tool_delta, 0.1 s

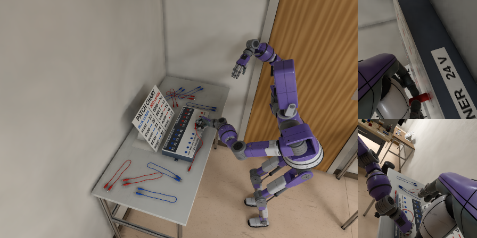R 413 1046 1490, -17 96 -21, -60 -27 -76, 96, tips 15 -12 123, 21 106 124, 4 106 125, -13 107 122. L 108 1395 1332, -89 41 -19, 19 -3 -98, 1, tips 15 -35 106, 18 -56 109, 6 -45 63, -10 -43 56. Base. Camera 1466, 0 70 71, 100 1 0

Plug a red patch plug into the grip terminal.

R499500500t500500500i500500500m500500500r500500500 L508501504500501501499t505484490i504517488m500499501r500500500 B500500500
